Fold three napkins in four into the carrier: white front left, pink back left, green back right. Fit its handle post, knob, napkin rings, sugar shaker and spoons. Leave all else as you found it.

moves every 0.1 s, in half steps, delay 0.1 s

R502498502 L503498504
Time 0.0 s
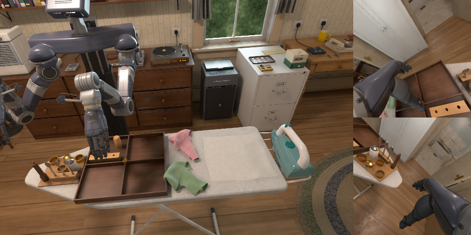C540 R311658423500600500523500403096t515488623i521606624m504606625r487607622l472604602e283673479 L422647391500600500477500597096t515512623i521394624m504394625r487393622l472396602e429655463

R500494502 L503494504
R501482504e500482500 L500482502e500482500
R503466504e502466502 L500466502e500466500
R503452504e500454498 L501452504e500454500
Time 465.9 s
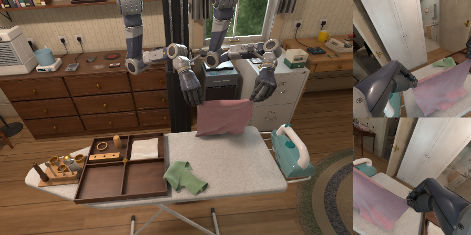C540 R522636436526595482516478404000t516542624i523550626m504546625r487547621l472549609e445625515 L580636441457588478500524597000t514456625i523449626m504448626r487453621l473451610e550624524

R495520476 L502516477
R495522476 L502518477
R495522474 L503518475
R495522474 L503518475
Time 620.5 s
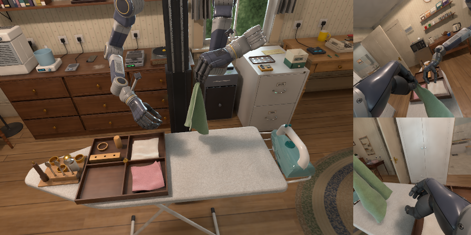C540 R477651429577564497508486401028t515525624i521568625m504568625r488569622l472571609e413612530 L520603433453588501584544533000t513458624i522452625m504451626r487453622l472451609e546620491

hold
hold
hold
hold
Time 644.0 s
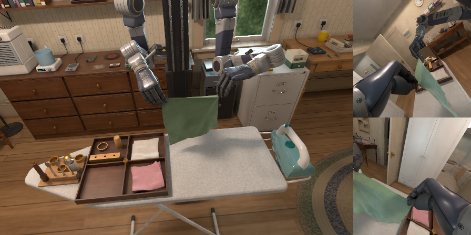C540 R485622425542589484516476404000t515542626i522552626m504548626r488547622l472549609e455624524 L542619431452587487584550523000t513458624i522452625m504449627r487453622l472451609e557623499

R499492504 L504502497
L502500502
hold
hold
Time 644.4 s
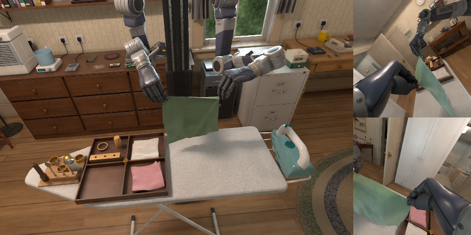C540 R485620426539590481514473405000t515542626i522552626m504548626r488547622l472549609e456623526 L542620430452586486583550524000t513458624i522452625m504449627r487453622l472451609e557623499

hold
hold
hold
hold
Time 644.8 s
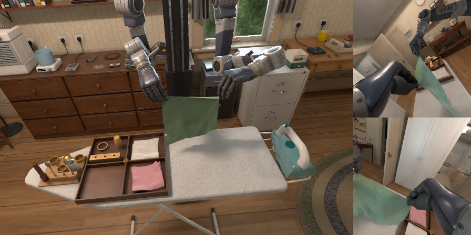C540 R485620426540590481514473405000t515542626i522552626m504548626r488547622l472549609e456623526 L542620430452587486583550524000t513458624i522452625m504449627r487453622l472451609e557623499

hold
hold
hold
hold
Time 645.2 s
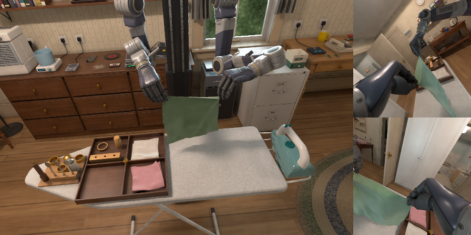C540 R485620426540590481514473405000t515542626i522552626m504548626r488547622l472549609e456623526 L542620430452587486583550524000t513458624i522452625m504449627r487453622l472451609e557623499

hold
Le515500505
Le525502511
Le527502513
Le527500511
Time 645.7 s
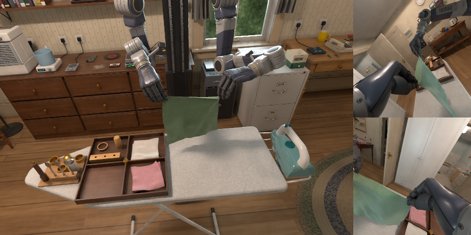C540 R485620426540590481514473405000t515542626i522552626m504548626r488547622l472549609e456623526 L542620430452587486583550524000t513458624i522452625m504449627r487453622l472451609e559623500

Le525500511
Le525500511
Le527498511
Le529498511
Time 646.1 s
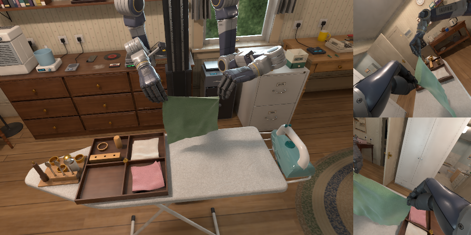C540 R485620426540590481514473405000t515542626i522552626m504548626r488547622l472549609e456623526 L542621430452587486583550524000t513458624i522452625m504449627r487453622l472451609e565623503

Le529496511
Le529496511
Le531494510
Le533494510
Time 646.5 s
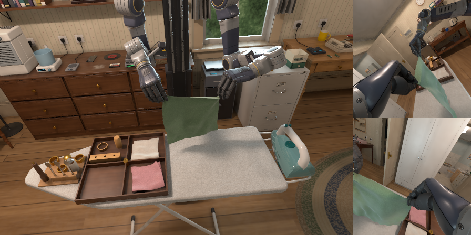C540 R485620426540590481514473405000t515542626i522552626m504548626r488547622l472549609e456623526 L542621430452587486583550524000t513458624i522452625m504449627r487453622l472451609e571622505

Le535492511
R496500503 Le533492512
R499502506 L505500507498498498500
R504502511500502502500 L509502513
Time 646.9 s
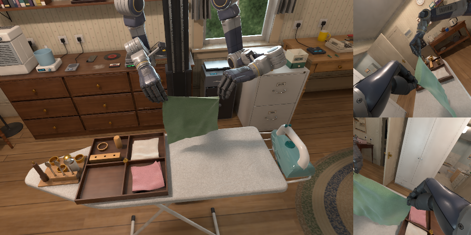C540 R485620426540590481514473405000t515542626i522552626m504548626r488547622l472549609e457623526 L542621430452587486583550524000t513458624i522452625m504449627r487453622l472451609e577621508

R507504517e516494517 L512504518498498498500
R511506522501500504500e519492525 L516506521495496497500
R513506524 L517506525495496495500
R515508524501500504500 L517506525495496495500
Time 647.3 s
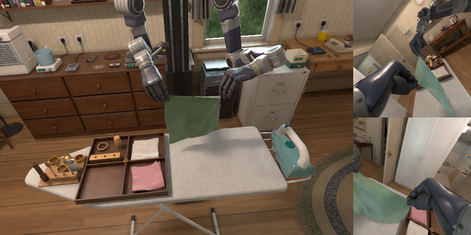C540 R487621429538591481514474404000t516542626i522553626m504548626r488547622l472549609e460622530 L545622433453587483583550524000t513458624i522452625m504449627r487453622l472451609e575622511

R515510524 L517506523497496496500
R513508522500500502500 L517506523497494496500
R513506522501500504500 L517506523495496495500
R513506524 L517506523495496495500
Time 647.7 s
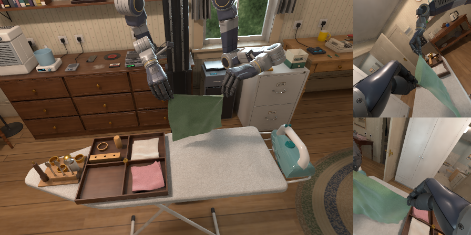C540 R491623434536591481514475404000t516542626i522553626m504548626r488547622l472549609e462619537 L548623438456587479584549526000t513458624i522452625m504449627r487453622l472451609e570624515

R513506524501502504500 L517506525497496496500
R513508522 L517506525497496496500
R513508522501500504500 L517506523497496495500
R513508522 L517506523495496495500
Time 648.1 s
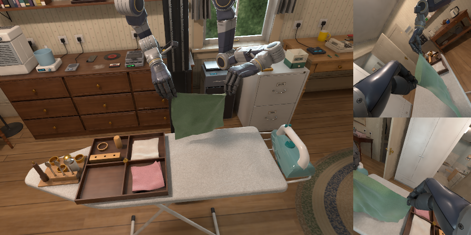C540 R495625438533592481514475404000t516542626i522553626m504548626r488547622l472549609e464616543 L552625443458587475584547526000t513458624i522452625m504448628r487453622l472451609e564625518

R513508522500500502500 L517506523495496495500
R513506522501502504500 L517508525497496495500
R513506524 L517508525497496496500
R513508524501500504500 L519506525495496497500
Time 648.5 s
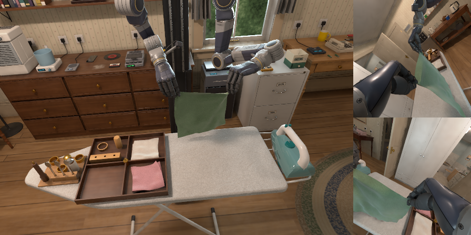C540 R498626443531593481514476404000t516542626i522553626m504548626r488547622l472549609e465612549 L555627447462588472585546527000t513458624i522452625m504448628r487453622l472451609e558625520

R513508524 L517506523495496495500
R513508522501500504500e496488519 L514506522497494495500
R509506516e494490513 L514506520
R505504513e498492511 L511504514497498496500
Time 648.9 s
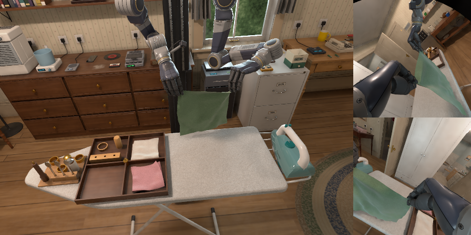C540 R502628448528594481514477404000t516542626i522553626m504548626r488547622l472549609e466608555 L559628452464588468585545528000t513458624i522452625m504448628r487453622l472451609e553625521

Re501494506
hold
hold
R496500501
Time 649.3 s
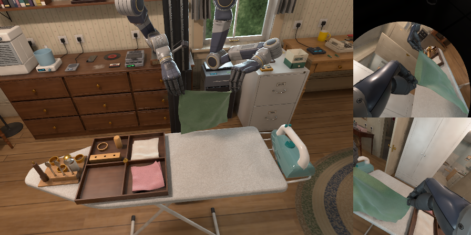C540 R503629449528594482514477404000t516542626i522553626m504548626r488547622l472549609e466607557 L560629454465588466585544527000t513458624i522452625m504448628r487453622l472451609e551625521

hold
hold
hold
hold
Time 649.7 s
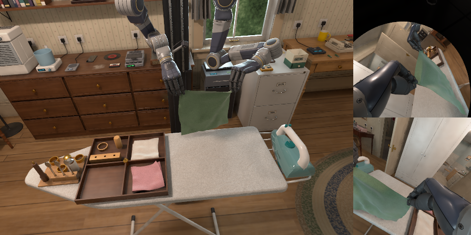C540 R503629449528594482514477404000t516542626i522553626m504548626r488547622l472549609e466607557 L560629454465588467585544527000t513458624i522452625m504448628r487453622l472451609e552625521

hold
R497506496500500502500 L502504498
R496512493501502504500e489516484 L503510493500498498500
R497516484501502506500e480526473 L502516487497496496500
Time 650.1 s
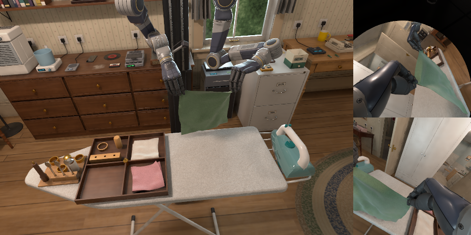C540 R503629449527594482514477404000t516542626i522553626m504548626r488547622l472549609e466607556 L560630453465588467585544527000t513458624i522452625m504448628r487453622l472451609e552625521

R498520480499500506500e486524470 L502518481497496495500
R497520476499500506500 L502518477497496495500
R497516474 L503514475497496496500
R497512472500502502500 L503510473495496497500
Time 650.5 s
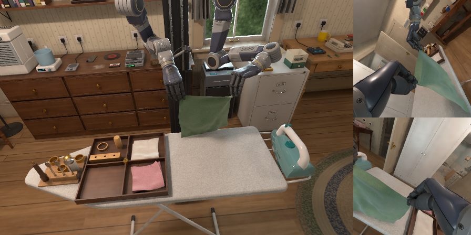C540 R503633445523595481514478404000t516542626i522553626m504548626r488547622l472549609e463612550 L560633449468588464586543528000t513458624i522452625m504448628r487453622l472451609e551625521

R497510472 L505508473495496497500
R496510470 L504508471495496497500e523500504
R496510470 L502508471495496497500
R498512472 L505510473495496497500
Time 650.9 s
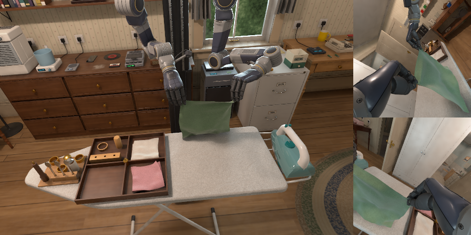C540 R503635438522596481514478403000t516542626i522553626m504548626r488547622l472549609e463617543 L560636443470587462586542528000t513458624i522452625m504448628r487453622l472451609e555626522

R497512472 L503512475493496497500
R497514474 L503514475493496497500
R497518474 L503516475
R497520476 L504518477495496497500
